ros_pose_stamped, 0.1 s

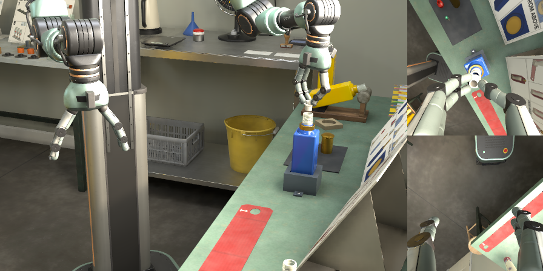R 544 -238 253, 0 0 -100, 0 100 0, 126, tips 0 -75 146, 12 74 147, -12 74 147. L 458 382 262, -8 -1 -100, 96 27 -8, 10, tips 0 13 145, 12 -14 147, -12 -14 147. Base. Camera 1630 -480 690, -85 40 -35, 42 91 1
right_pose: {position: {x: 0.5444, y: -0.2376, z: 0.2533}, orientation: {x: 0.000, y: -1.000, z: 0.001, w: 0.001}}
right_gripper: {position: 0.1261}
right_thumb: {thumb_x: 0.0000, thumb_y: -0.0749, thumb_z: 0.1456}
right_index: {index_x: 0.0115, index_y: 0.0736, index_z: 0.1467}
right_middle: {middle_x: -0.0115, middle_y: 0.0736, middle_z: 0.1467}
left_pose: {position: {x: 0.4581, y: 0.3819, z: 0.2619}, orientation: {x: -0.605, y: -0.795, z: 0.025, w: 0.029}}
left_gripper: {position: 0.0103}
left_thumb: {thumb_x: 0.0000, thumb_y: 0.0134, thumb_z: 0.1448}
left_index: {index_x: 0.0115, index_y: -0.0137, index_z: 0.1472}
left_middle: {middle_x: -0.0115, middle_y: -0.0142, middle_z: 0.1465}
base: {forward: 0.0000, left: 0.0000, turn_left: 0.000}

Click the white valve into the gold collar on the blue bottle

right_pose: {position: {x: 0.5444, y: -0.2375, z: 0.2534}, orientation: {x: 0.000, y: -1.000, z: 0.001, w: 0.001}}
left_pose: {position: {x: 0.4586, y: 0.3814, z: 0.2608}, orientation: {x: -0.605, y: -0.795, z: 0.020, w: 0.045}}
left_gripper: {position: 0.0000}
left_thumb: {thumb_x: 0.0000, thumb_y: 0.0083, thumb_z: 0.1428}
left_index: {index_x: 0.0115, index_y: -0.0076, index_z: 0.1452}
left_middle: {middle_x: -0.0115, middle_y: -0.0100, middle_z: 0.1448}
base: {forward: -0.0001, left: 0.0000, turn_left: 0.000}
